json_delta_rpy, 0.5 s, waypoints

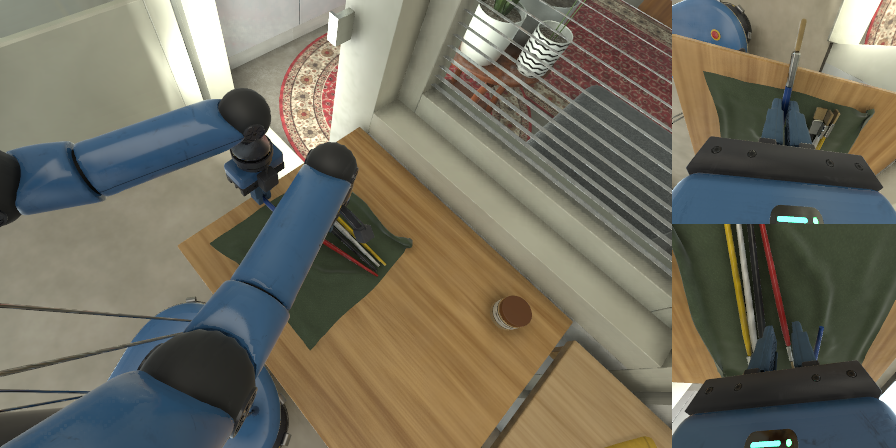R 503 -1 48, 0 1 -100, -96 -28 0, 24. L 451 134 67, 0 0 -100, 100 8 0, 10. Base. Camera 293 -200 679, 35 27 -90, 76 -65 9

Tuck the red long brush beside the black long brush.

{"right": {"position": {"x": 1.5, "y": -1.3, "z": -22.0}, "rotation": {"roll": -0.2, "pitch": 0.1, "yaw": -0.6}, "grip": 0.23}, "left": {"position": {"x": -13.0, "y": 3.2, "z": 0.0}, "rotation": {"roll": -0.1, "pitch": 0.0, "yaw": 0.0}, "grip": 0.00}, "base": {"forward": 0.0, "left": 0.3, "turn_left": 0.0}}
